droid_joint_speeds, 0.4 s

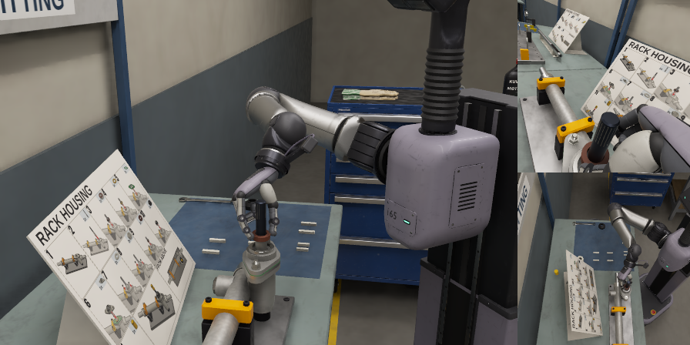R joints 115 60 83 138 71 60 -77, 415 -13 183, 3 53 -85, 100 -7 -1, 17, tips 12 18 105, 12 57 106, 6 37 56, -8 35 50. Torso joints 736. Base. Camera 782 759 572, -41 -86 -31, -90 43 -1

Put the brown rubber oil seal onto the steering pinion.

[-0.05, 0.01, -0.05, 0.02, -0.11, -0.03, 0.04, 0.97, 0.000, 0.000, 0.000, 0.000, 0.000, 0.000, 0.000, 0.000, 0.000, 0.000, 0.000, 0.000, 0.000, 0.000, 0.000, 0.000]
